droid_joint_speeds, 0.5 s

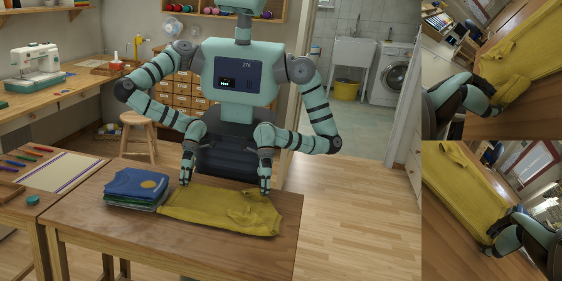R joints 69 41 -108 125 45 -101 153, 349 -106 13, 3 0 -100, 100 -3 3, 23, tips 13 21 105, 18 57 106, 4 57 105. L joints 11 34 -46 130 34 -122 115, 339 170 30, 0 0 -100, -94 -34 0, 23, tips 13 -21 105, 17 -57 105, 4 -57 105. Torso joints 289. Base. Camera 1459 247 689, -89 -22 -40, -26 96 5

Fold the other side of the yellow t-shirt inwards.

[0.01, 0.00, 0.01, -0.02, 0.02, 0.03, -0.03, 0.96, 0.000, 0.014, 0.000, 0.000, -0.020, -0.001, 0.000, -0.017, -0.001, 0.00, 0.00, 0.00, 0.00, 0.00, 0.00, 0.00, 0.94, 0.000, -0.015, 0.000, 0.000, 0.017, 0.000, 0.000, 0.017, 0.000, 0.000, 0.000, 0.000, 0.000]
